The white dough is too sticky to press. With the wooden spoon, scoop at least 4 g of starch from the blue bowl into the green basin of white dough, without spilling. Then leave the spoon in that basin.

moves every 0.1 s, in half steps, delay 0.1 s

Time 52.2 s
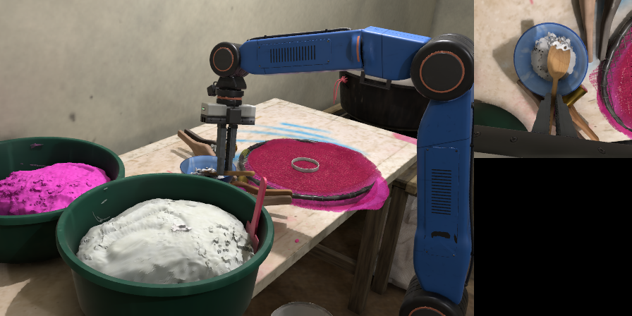C524 R501642543499597476592511538010

R501502498517500510500
R502502495516500507500
R501498492518500508500
R501496492521500512500
R502492490523500512500
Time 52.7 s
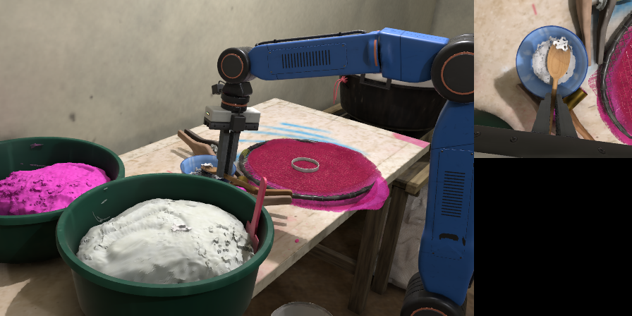C524 R501643543491599492591511540010

R501484487523500512500
R500464485523500512500
R498440484520500509500
R495418482518500508500
R487408479516500507500
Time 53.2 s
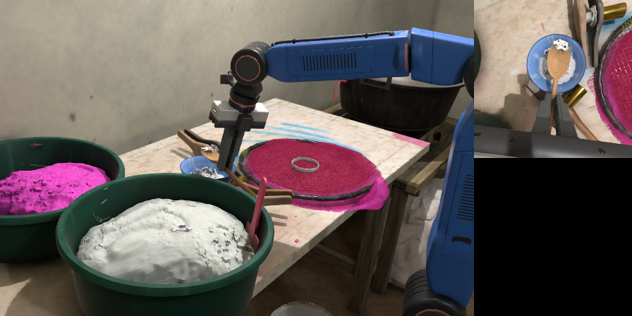C524 R500635539482598511590512542010

R481408468510500507500
R475416454
R469428436502502501500
R467438422500504500500
R463452411500510500500
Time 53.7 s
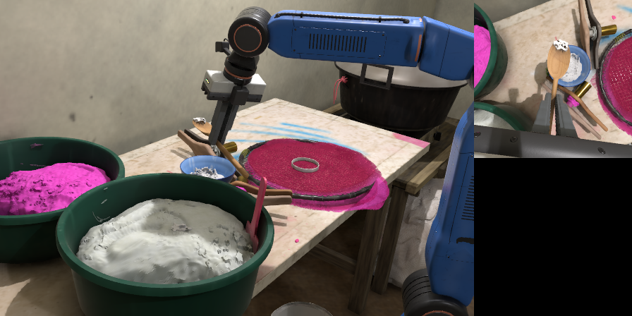C524 R494613528478596519590512542010

R461462404499516502500
R460472403500520500500
R461478406498522499500
R460488408498526499500
R459496410497528501500
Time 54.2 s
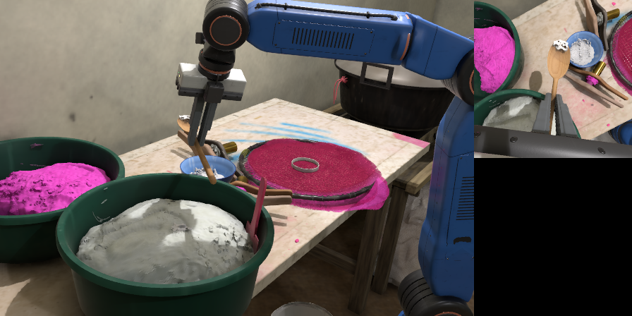C524 R484606504482596522596512526010

R458500412497530501500
R458498412500532500500
R459502410500534500500
R460508408500534500500
R467512407497534501500
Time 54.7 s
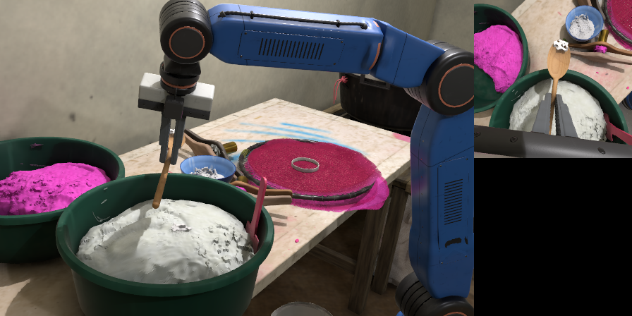C524 R472606480489596527599512497010

R475514404497534501500
R484512403493534501500
R492512405486530502500
R503510414483522503500
R513506427484514506500
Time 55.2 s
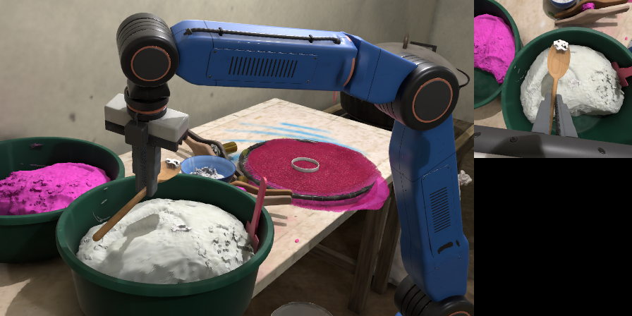C524 R466611455495597523594512468010

R518506445487506505500
R519502462490502502500
R513500480
hold
R502496501
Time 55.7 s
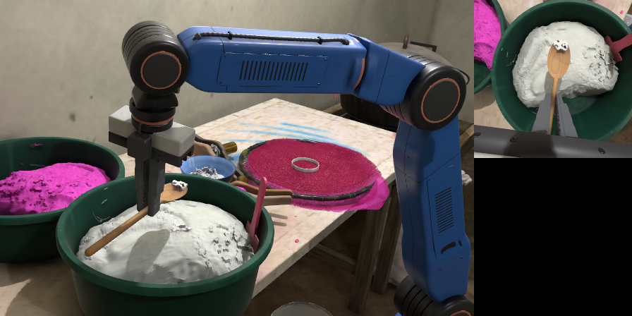C524 R470613444494599516592512463010

R502494501
hold
hold
R504494502
R505494502
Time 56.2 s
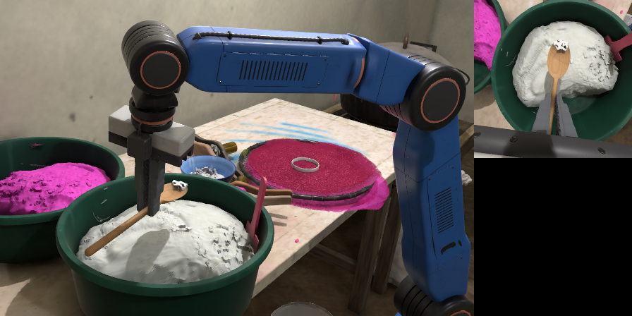C524 R469612444494599516592512463010

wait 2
R502496501
hold
R502496501497500503500
R503496503489500506500
R504494506481500509500
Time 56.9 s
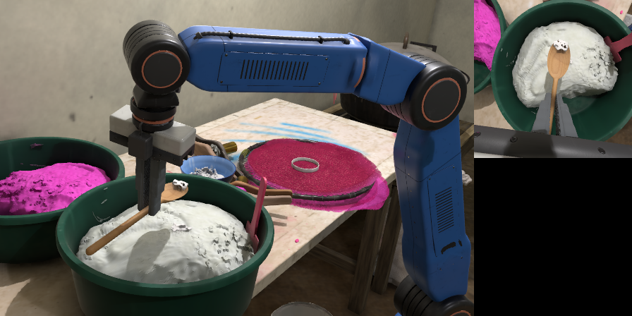C524 R470612444493599515592512463010

R505492509474500510500
R506490511468500512500
R509488515465500515500
R511484516463500514500
R512480516463500514500
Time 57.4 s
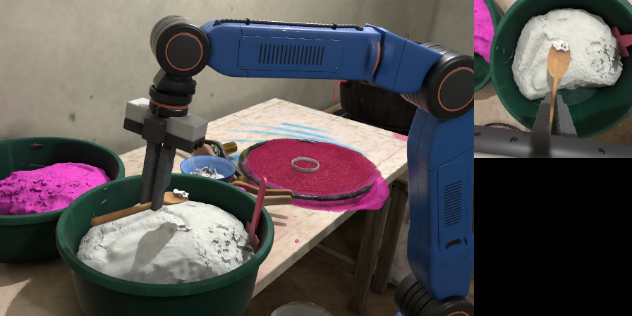C524 R470612447484598491591511460010

R512480518463500514500
R512478523465500515500
R511478525466500513500
R511472525466500513500
R510470526466500513500
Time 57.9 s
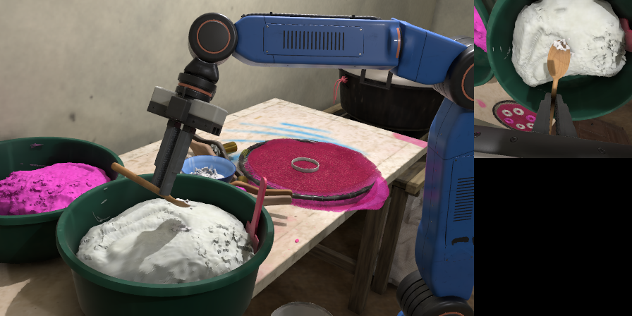C524 R473607452472587460590509456010

R510470526468502514500
R508474526470502513500
R509472524473500512500
R508474521476500509500
R508476517482500505500
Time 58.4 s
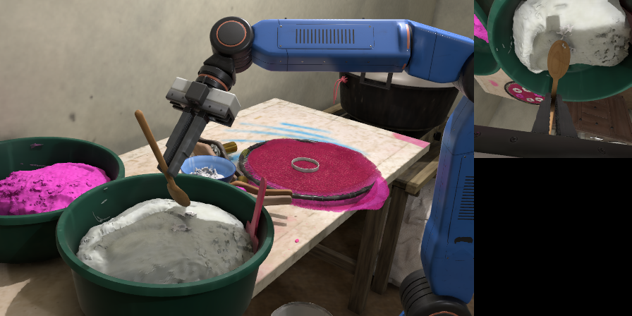C524 R475600459462568438588506454010

hold
R500498500505500498500
R497504497515502496500
R494506493520502494500
R492508492524502491500
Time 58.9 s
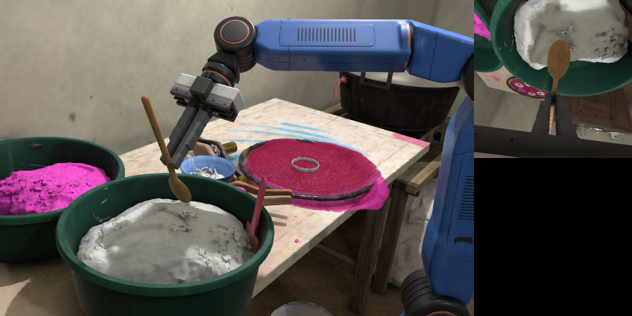C524 R476599461461566436588506453010

R487512494525502489500
R487516494526502490500
R485520494529502489500
R486522496532502488500
R485528500532502486500
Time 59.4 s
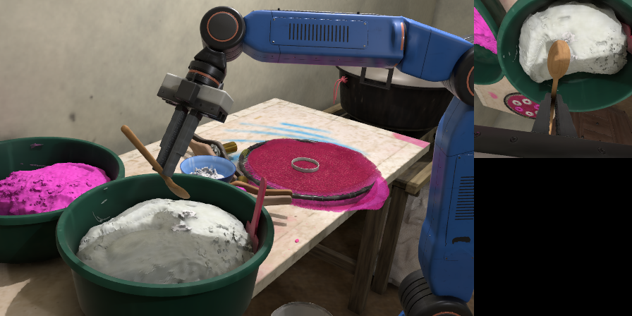C524 R472603460468582454588508453010

R485532504532502486500
R487534505535500485500
R485534509535500485500
R484536512534500487500
R486538516532500488500
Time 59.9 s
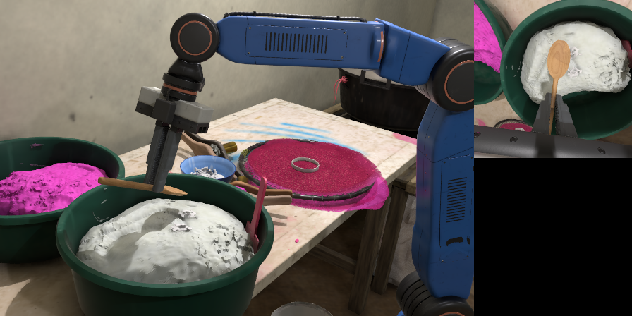C524 R468612461479596482589510455010

R492542514530500487500
R497542512527500488500
R503538508526500490500
R507536505524500491500
R505534504519500491500
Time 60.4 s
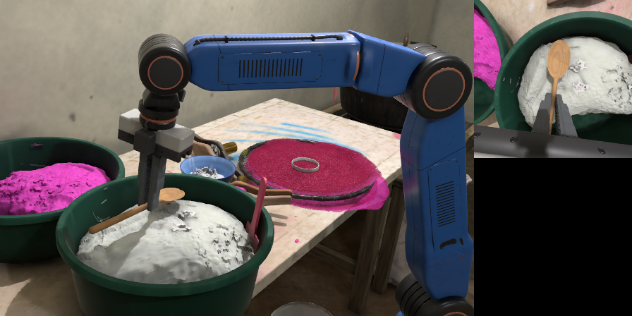C524 R466624465490599507590512458010

R503530503516500494500
R504522502513500495500
R505512502511500496500
hold
hold
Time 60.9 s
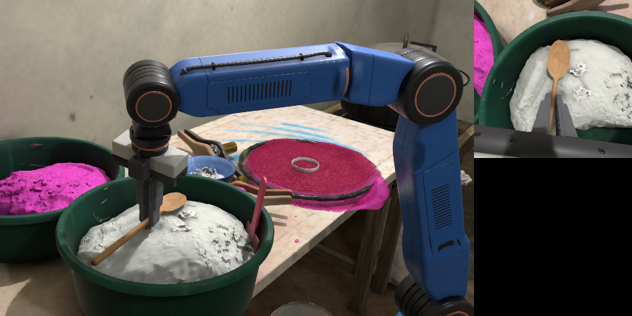C524 R466631465496598521591512460010

hold
hold
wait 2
R503496499499500502523
hold
R503496499500500500500
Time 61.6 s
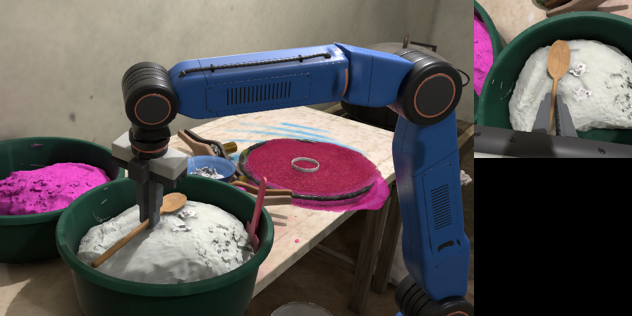C524 R467632465496598522591512460010

hold
R502496501
hold
hold
R502482501
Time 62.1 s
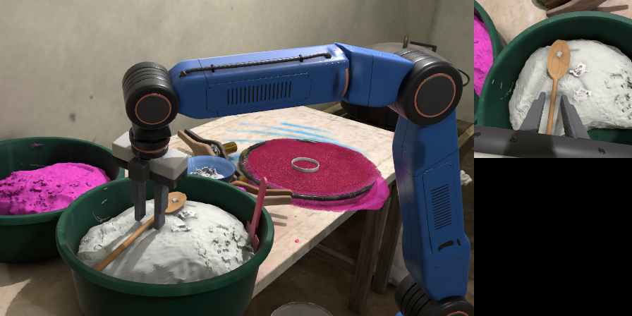C524 R467632465496598522591512460033

R499462502
R499438502496500500500
R501420498492500499500
R504404495486498498500
R505398493478498495500
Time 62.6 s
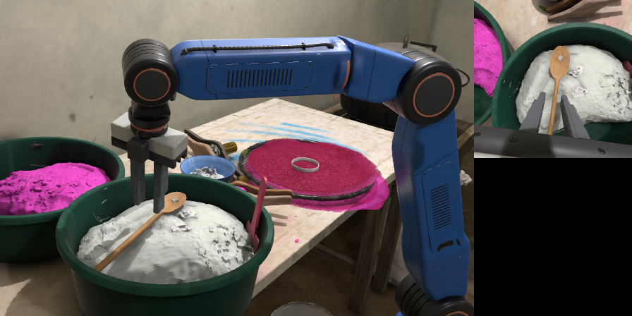C524 R466621466497598519591511460033

R505402493476498496500
R501416492478498495500
R502432495486498498500
R503452497
R504470500498500499500
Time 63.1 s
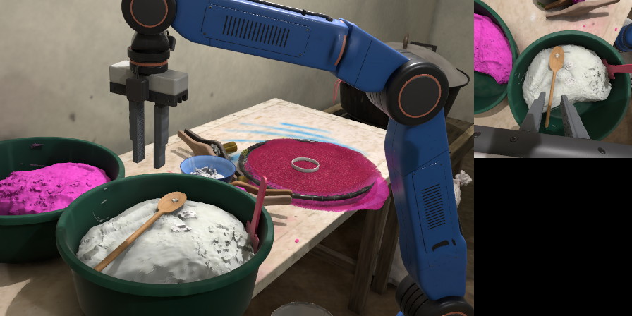C524 R466598464500600501592501461033

hold
hold
hold
hold
hold
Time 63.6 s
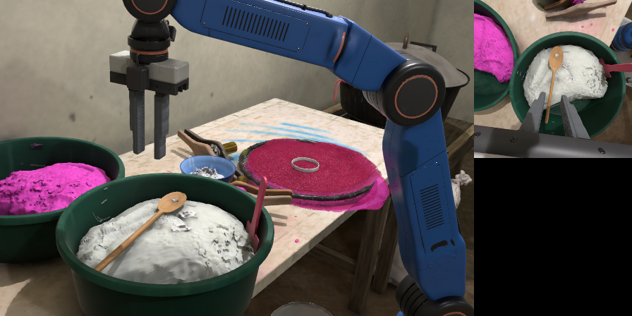C524 R467595464500600500592500461033

hold
hold
hold
hold
hold
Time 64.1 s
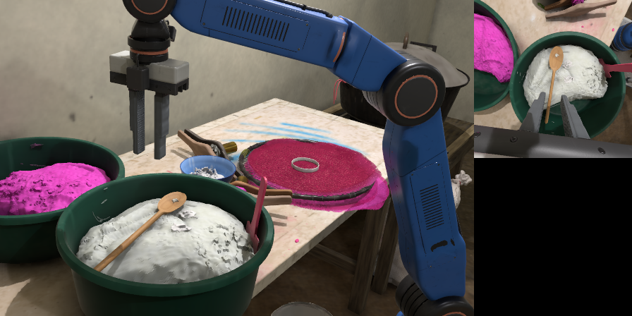C524 R467595464500600500592500461033

hold
hold
hold
hold
hold
